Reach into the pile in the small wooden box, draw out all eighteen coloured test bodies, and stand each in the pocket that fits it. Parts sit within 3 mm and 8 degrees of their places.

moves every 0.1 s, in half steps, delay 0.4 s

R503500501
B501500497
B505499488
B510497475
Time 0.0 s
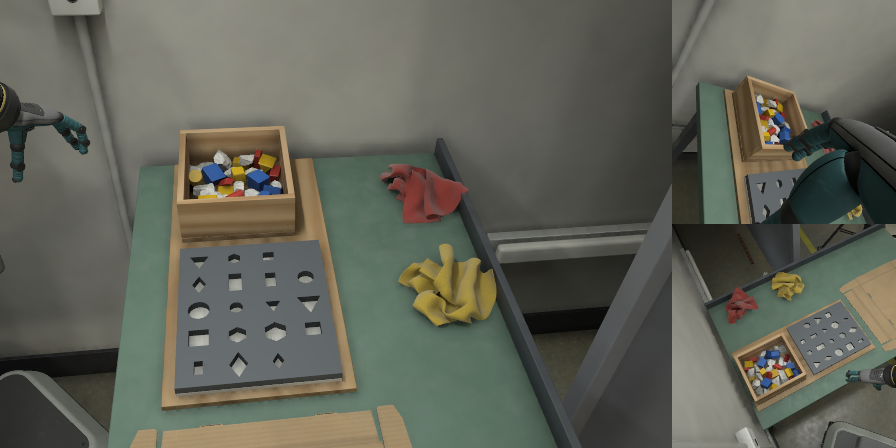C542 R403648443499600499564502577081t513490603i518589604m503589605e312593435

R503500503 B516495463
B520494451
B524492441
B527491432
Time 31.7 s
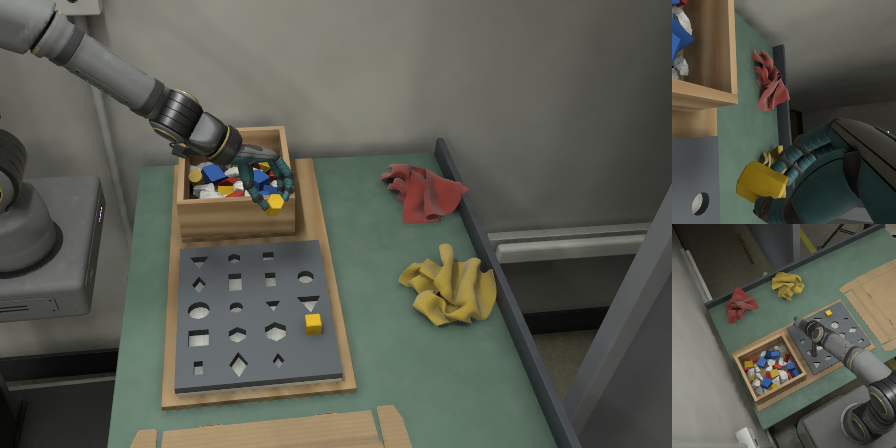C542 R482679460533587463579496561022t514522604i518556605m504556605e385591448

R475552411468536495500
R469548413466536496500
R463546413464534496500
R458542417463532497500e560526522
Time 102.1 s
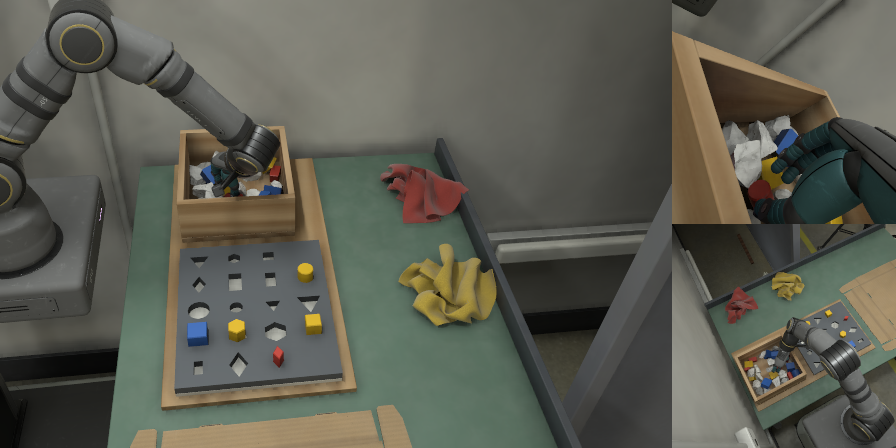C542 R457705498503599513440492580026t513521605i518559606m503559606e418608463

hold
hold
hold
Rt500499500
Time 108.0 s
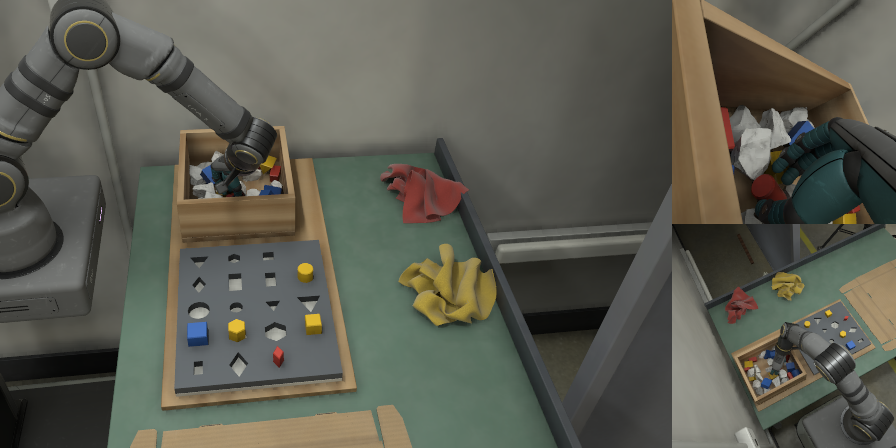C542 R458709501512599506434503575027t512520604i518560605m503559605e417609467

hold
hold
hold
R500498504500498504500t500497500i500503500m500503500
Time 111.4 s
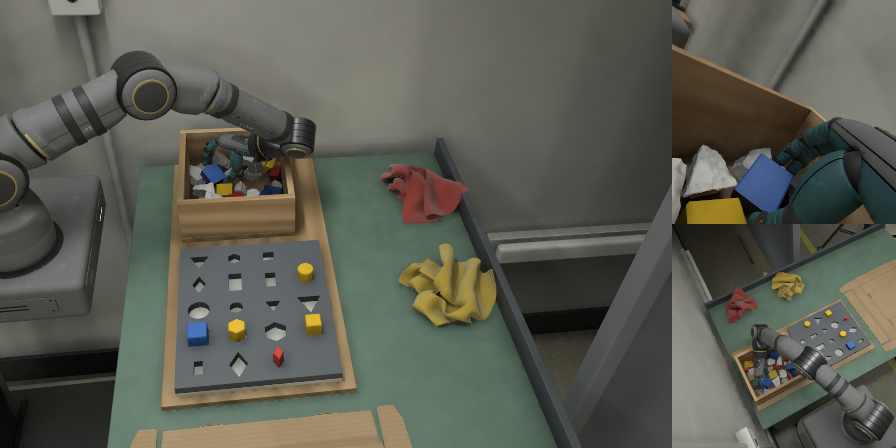C542 R449710520456590498427466560046t512510604i518568605m503568605e431637478

hold
Rt500505500i500495500m500495500
Rt500504500i500495500m500495500
Rt500499500i500495500m500499500
Rt501500500i500499500
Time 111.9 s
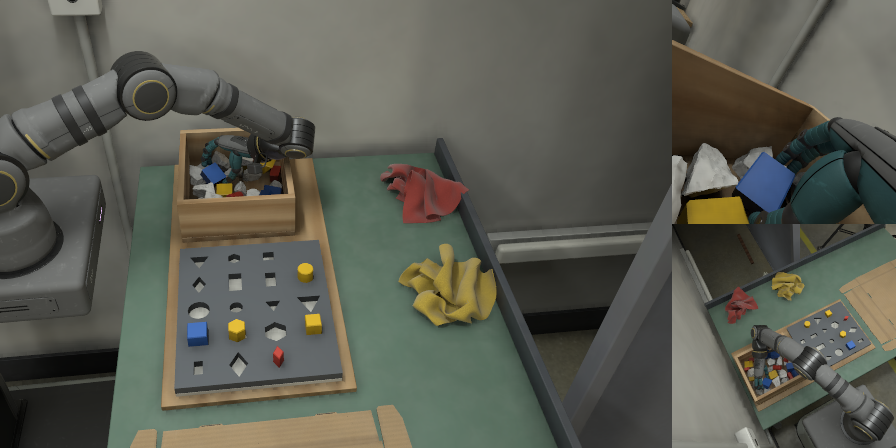C542 R449711520456590498427466560045t513510604i518568605m503567605e431637478

Rt500505500i500499500m500499500
Rt501511499i500497499m500497499
Rt501513498i500494499m500496499
Rt501511498
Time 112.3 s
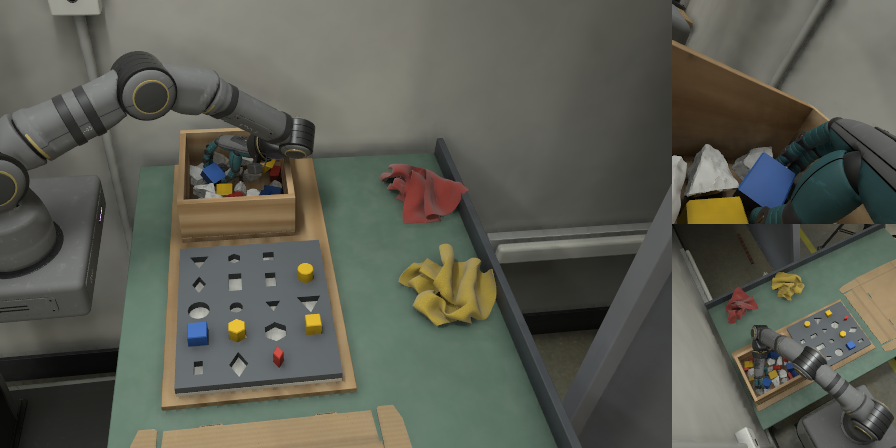C542 R449711520456590498427466560037t512513604i518562605m503563606e431637478

Rt500511498i500492499m500494499
hold
hold
hold
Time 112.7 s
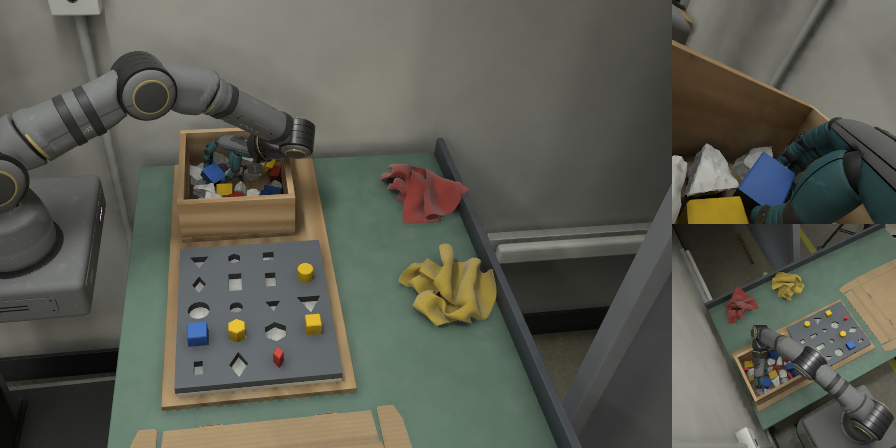C542 R449711520456590498427466560035t513515604i518562605m503563605e431637478

hold
R503492497
R507482497
R516464496
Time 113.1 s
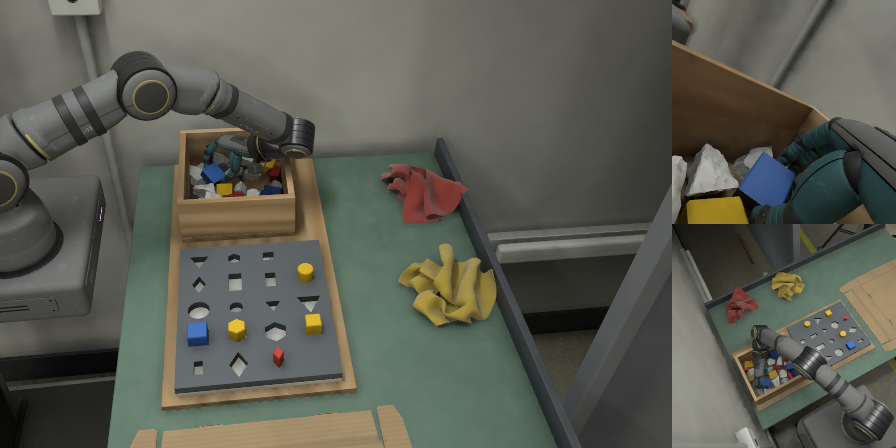C542 R449711520456590498427466560034t513515604i518562605m503562606e431637478

R521448499
R524428495498502501500
R523418493497506499500
R527424481497518497500
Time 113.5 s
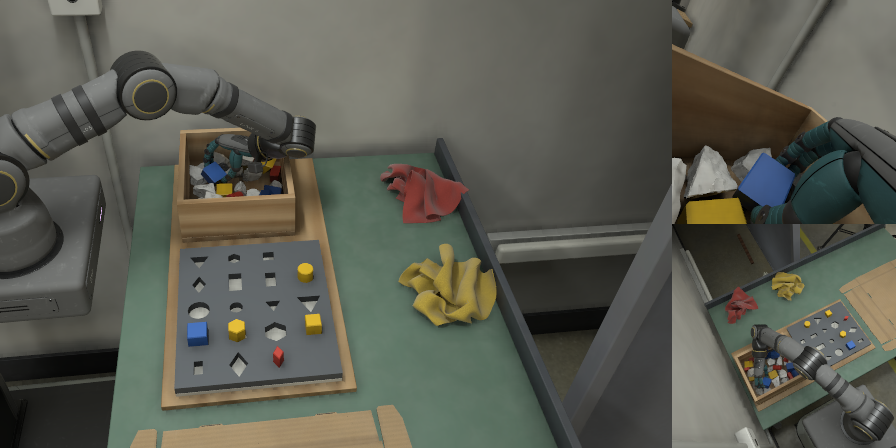C542 R449710520456590498427466560034t513515604i518561605m503562606e431636478

R532438471493528494500
R535452457492538490500
R537460450489544489500
R536460444491546488500e473434468
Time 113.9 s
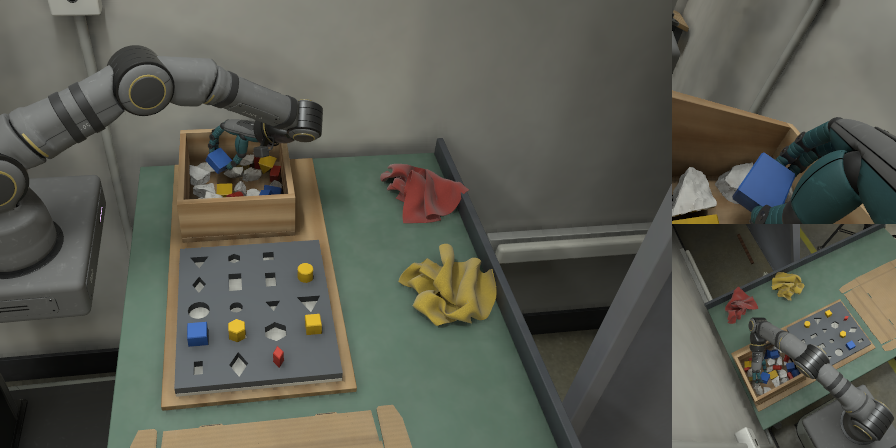C542 R453699519457590498428467561034t512515604i518561605m503562606e431633477

R536458442491546488500
R535460440491546488500
R532462439491546488500
R528464438490546491500
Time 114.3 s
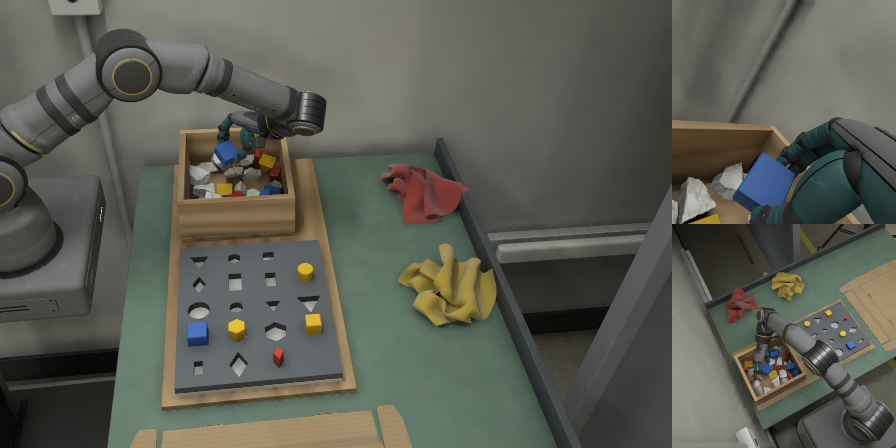C542 R458692513461592502440473575034t512515604i518561605m503562606e428624472

R521468437490546491500
R517470432490548491500
R514474429490548491500
R511480427491548493500
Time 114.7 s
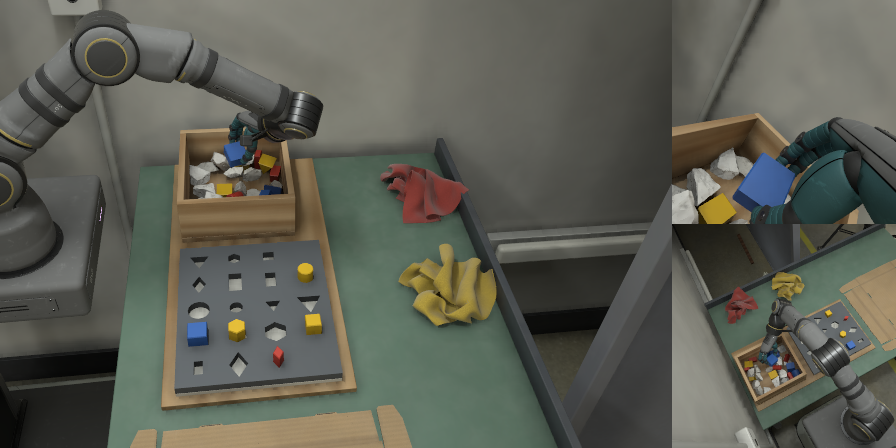C542 R463686505468595507459480589034t512515604i518561605m503562606e424615466

R511490427492548495500
R512500429490548497500
R511508427489548500500
R514518429489548500500
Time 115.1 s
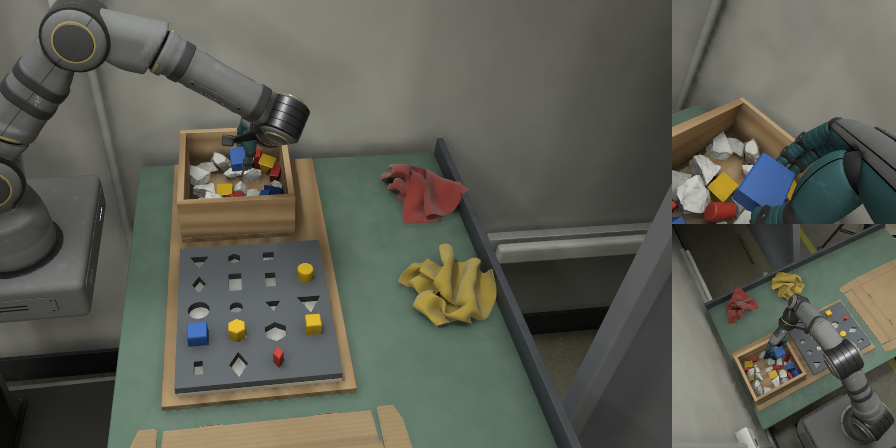C542 R466682495475596509482486597034t512515604i518561605m503562606e417607461

R516526428488548502500
R515538426487548505500
R516546423488546507500
R515556420486546508500
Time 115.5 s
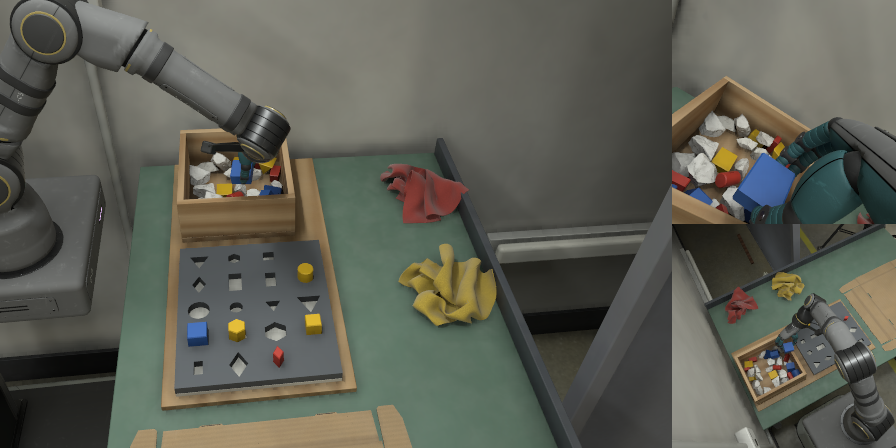C542 R468682484479597510508491599034t512515604i518561605m503562606e412601457

R516562417486546509500e520512497
R509568417485544510500
R504572419485542512500
R502572433488534509500
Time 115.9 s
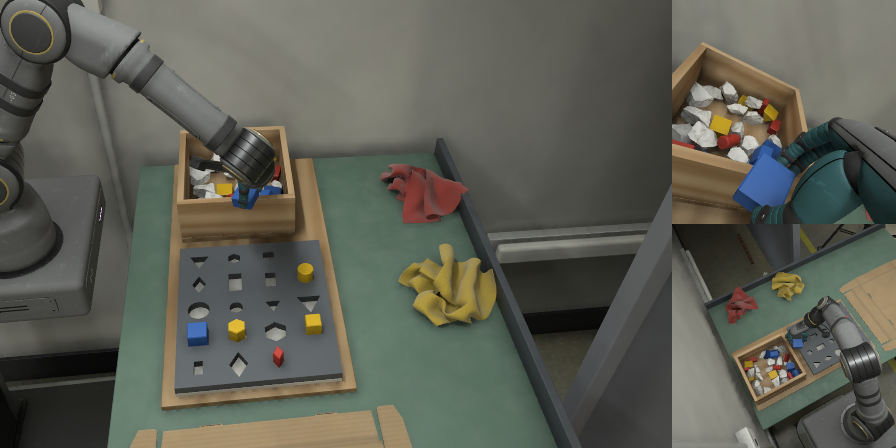C542 R470687472479597509533498595034t512515604i518561605m503562606e410600454

R502568448492524507500
R503558469495514504500
R505546485
hold
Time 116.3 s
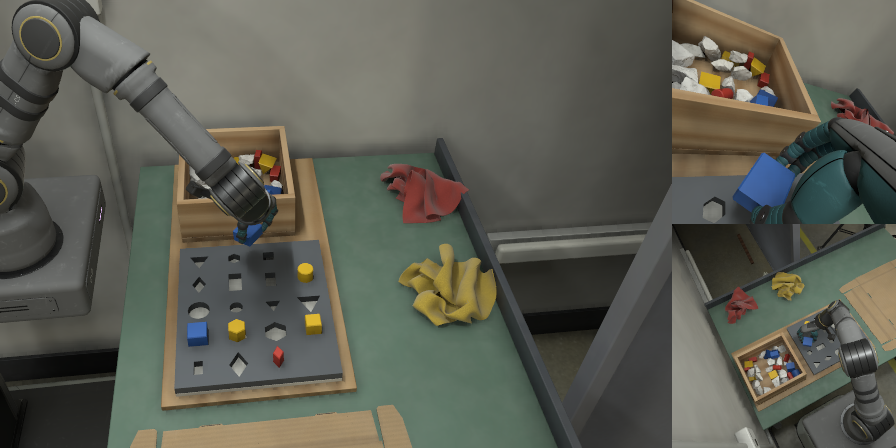C542 R472698460476597507554507584034t512515604i518561605m503562606e414602453

R502514499
R502504499
hold
hold
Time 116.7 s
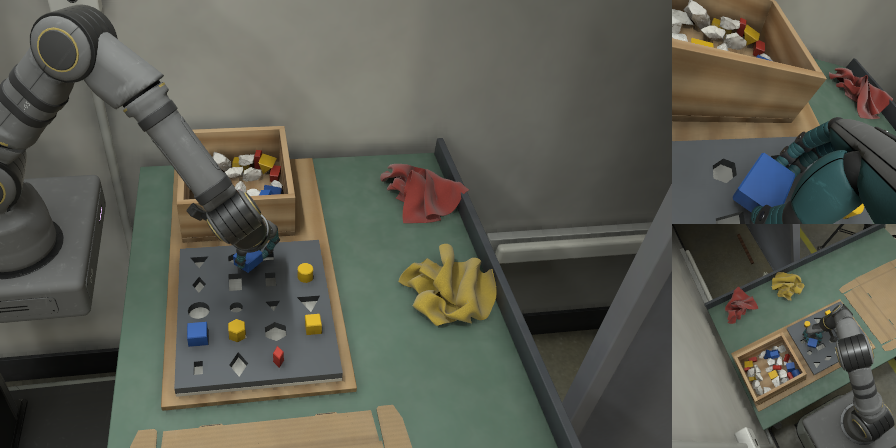C542 R472707455474596507560511579034t512515604i518561605m503562606e419606453

hold
R502502499
R504504500503502501500
R506506500505502502500
R507506502
R507506502505500502500
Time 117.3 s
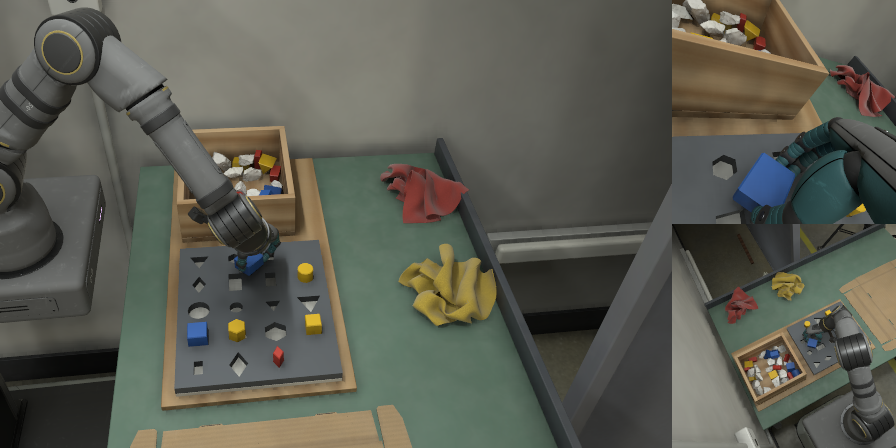C542 R472708455474596507560511579034t512515604i518561605m503562606e420607453

R507506502505500502500
hold
hold
hold
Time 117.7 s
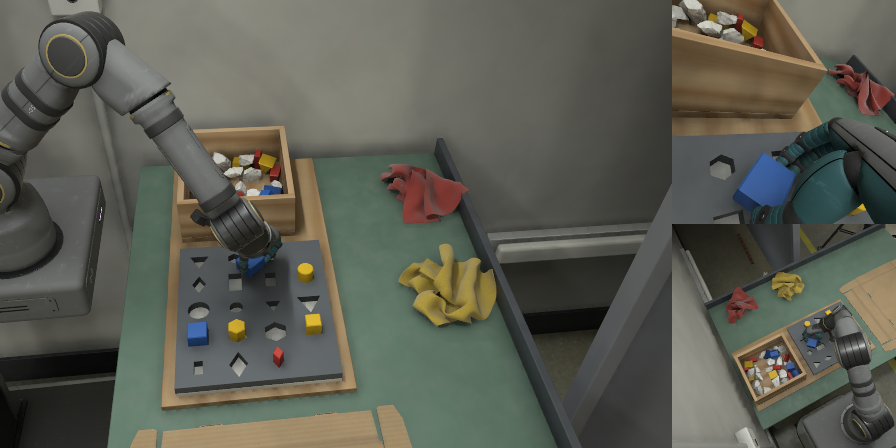C542 R473709455473596509561510579034t512515604i518561605m503562606e421608452

Rt502512498m501495498
hold
hold
R500500500t500506499i499497499m500498499
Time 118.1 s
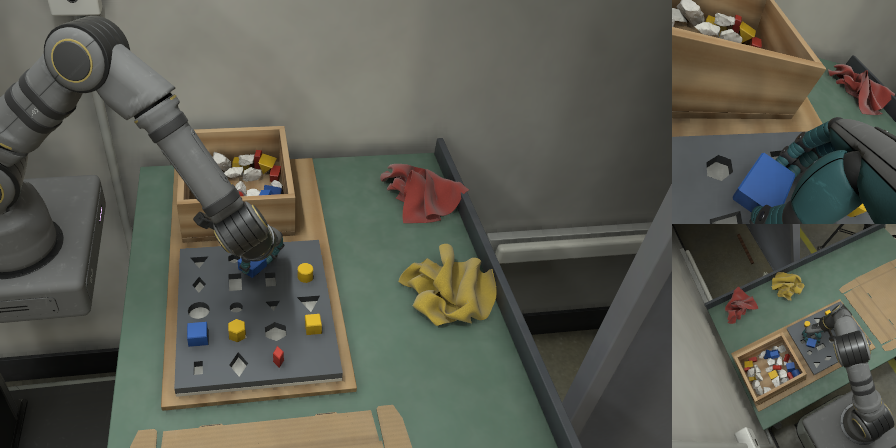C542 R474710455472595511561509579034t512515604i518561605m503562606e422609452

Rt499500500i499500500m499500500
Rt499499500i500501500m499501500
Rt499498500i501502500m500502500
Rt500498500i501502500m500503500
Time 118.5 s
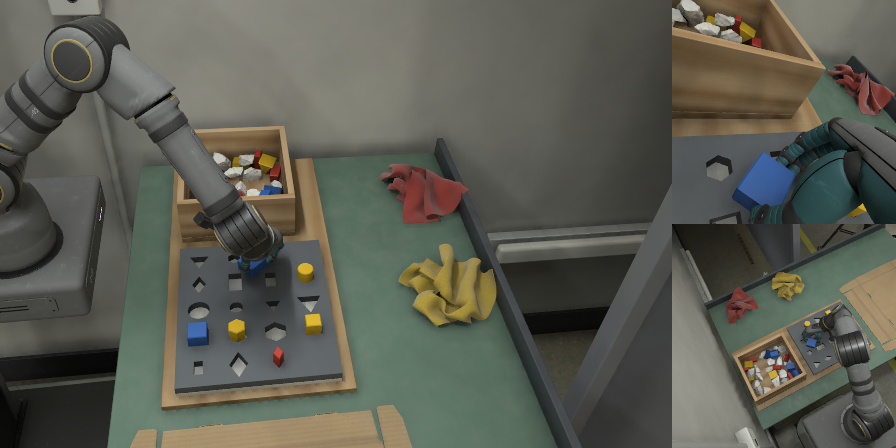C542 R474710455472595511561509579034t514515604i518561605m504562605e422609452

Rt500497500i500503500m500503500
Rt500495500i500506500m500506500
Rt500497500
hold
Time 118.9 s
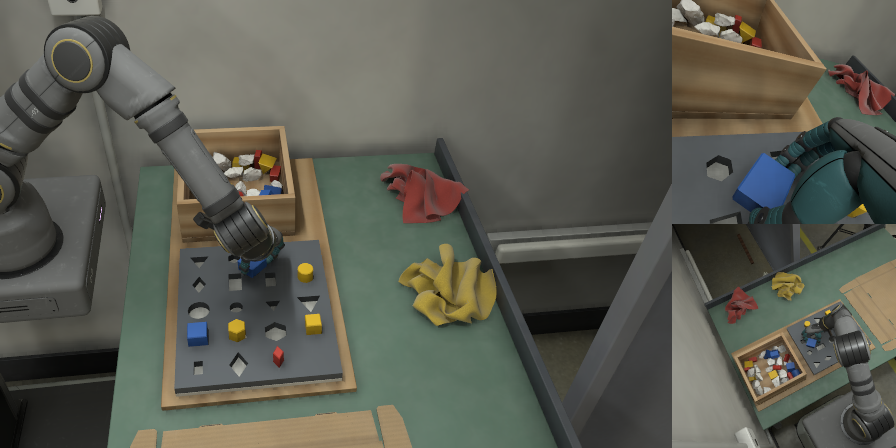C542 R474710455472595511561509579038t513513604i518563605m503564605e422609452

hold
hold
hold
R503500497508500510500
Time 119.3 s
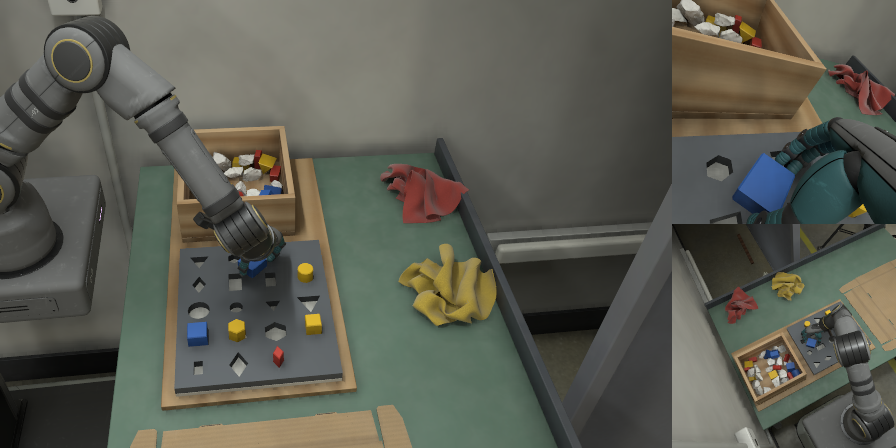C542 R474710455472595511561509579048t513509604i518569605m503570605e422609452

R505500496518500519500
R506502493525500527500
R506502493531500531500
R506504493532500533500
R506504493532502533500
R506506493532502533500
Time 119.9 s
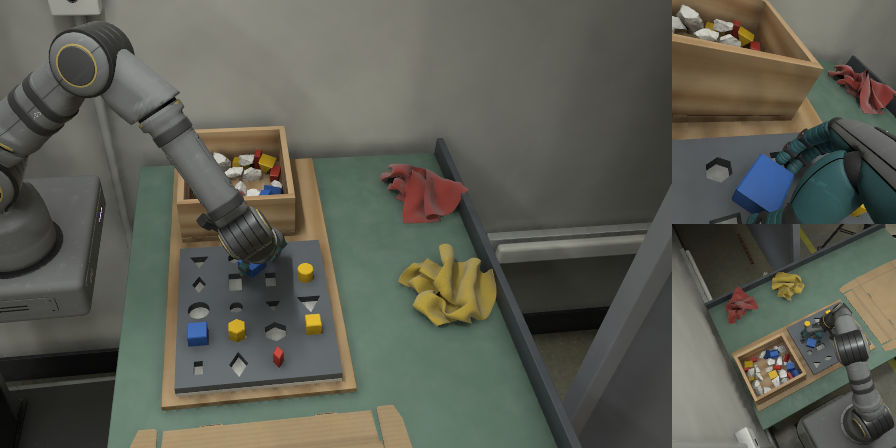C542 R474710455469594514560509579048t513509604i518569605m503570605e424611451

R504506494531502531500e538566471
R505506496533502530500
R503506497530502529500
R502504499521502522500m500500501
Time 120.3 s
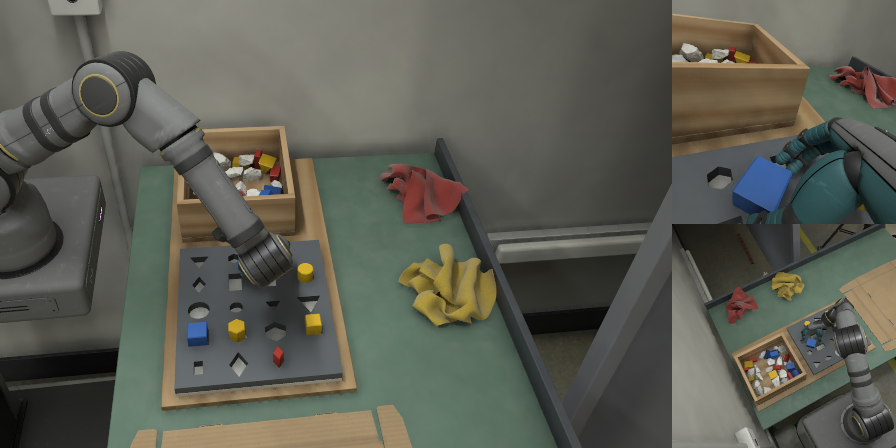C542 R475710455452583530559506580048t513509604i518569605m503570605e431619447

hold
hold
hold
hold
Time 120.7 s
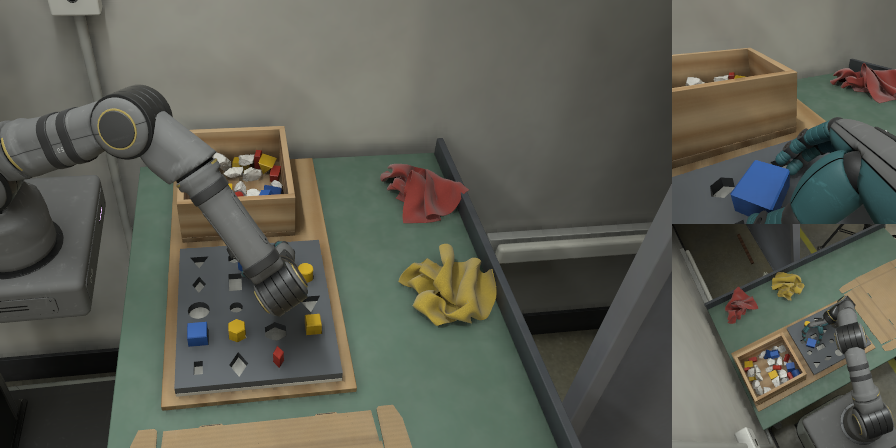C542 R475710455440568543559502581048t513509604i518569605m503570605e436629442

Rt500503500i500497500m500497500
Rt500505500i500495500m500495500
Rt500505500m500495500
Rt500505500i500495500m500495500
Rt500504500i500495500m500495500
Rt500504500i500495500m499495500
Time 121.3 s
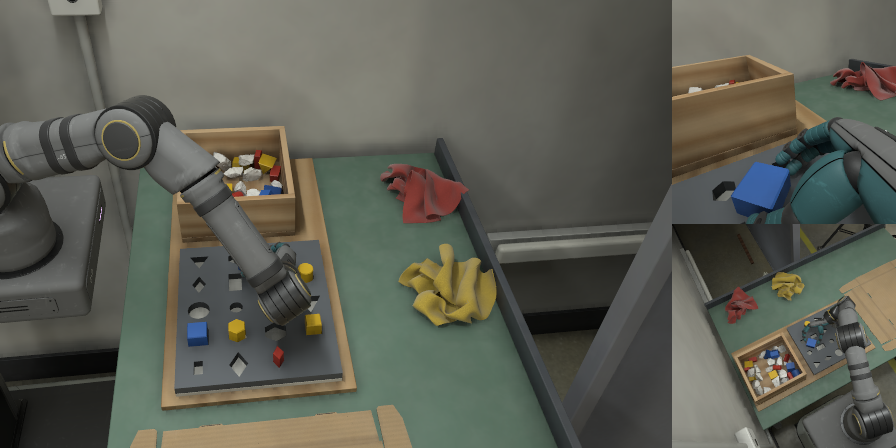C542 R475710455438564545560501580048t513509604i518569605m504569606e437632440

Rt500499500i500499500m499494500
Rt500501500i500499500m499499500
Rt500506499i499496499m500499499
Rt501511499i499494499m500498499
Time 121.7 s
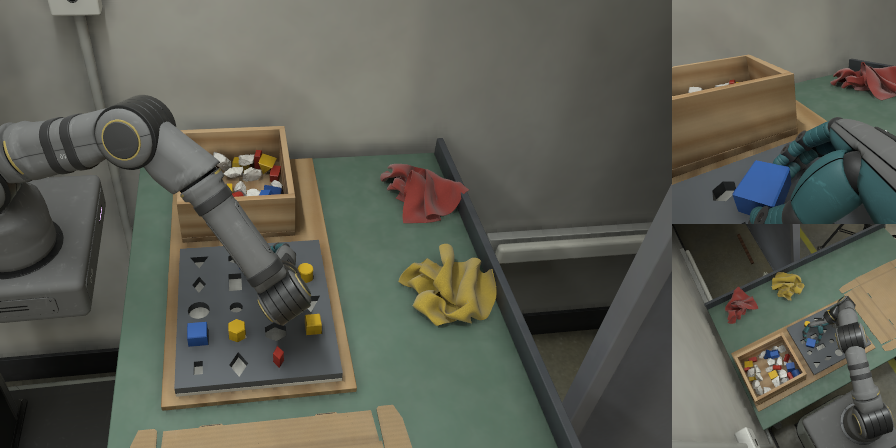C542 R475710455438564545560501580037t513514605i518563606m504564606e437632440

Rt501513498i500493499m500497499
Rt501510498i500494499
Rt501511498i500492498m500496499
R500498500
R500490500
R500478500t500508499i500495499m500497499
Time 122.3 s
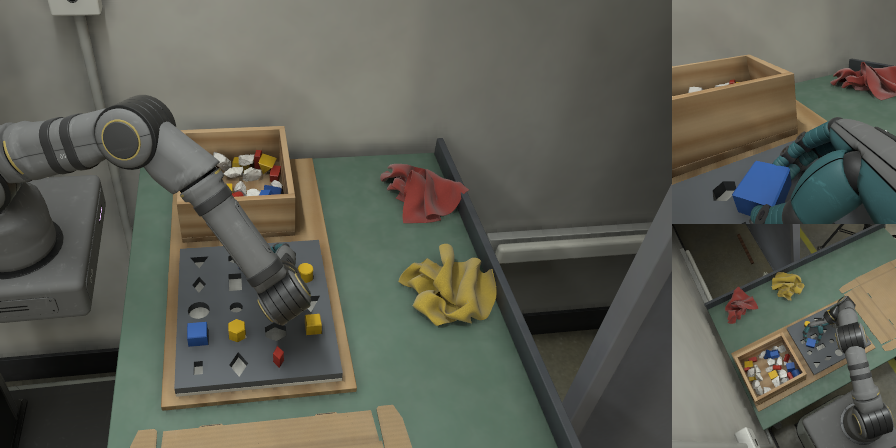C542 R475710455438564545560501580034t513515605i518562605m504562605e437632441

R498466501499500503500
R496462501497498508500
R493466505490498519500
R491472510483498528500
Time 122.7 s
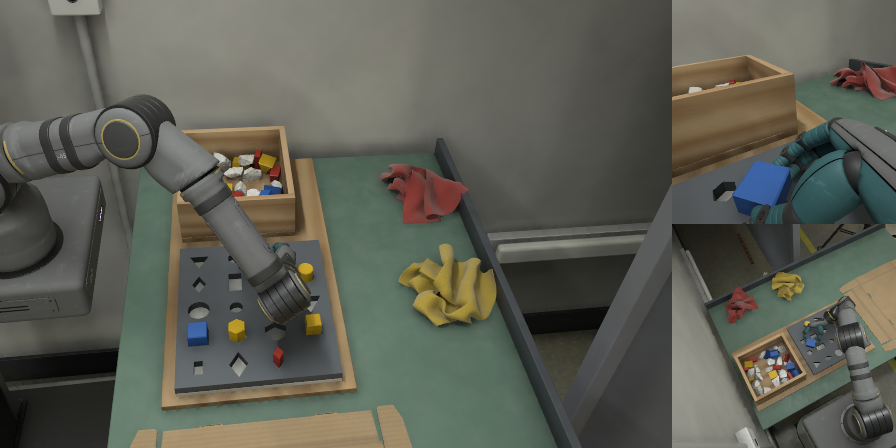C542 R475710455438564545560502580034t513515604i518561605m504562605e437632441

R490478514477500536500
R489482515474500540500
R489486515472500538500
R490490512469502537500
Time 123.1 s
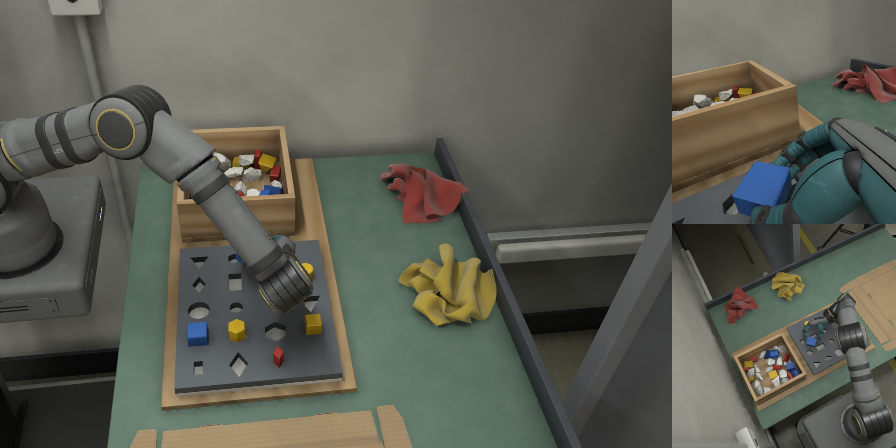C542 R474704455434562543559507580035t512515604i518562605m504562605e436629441

R491490510467502536500
R490490508465504537500
R492488507464506535500
R493488509464508531500e499502537
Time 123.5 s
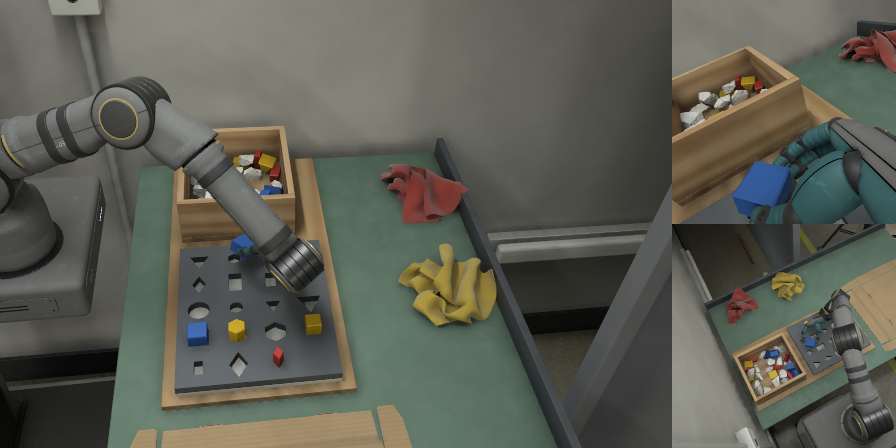C542 R472701457423553535555529578035t512515604i518562605m504562605e436628446

R495492508464508529500
R494494507461508527500
R493494505459510528500
R494494502459510526500
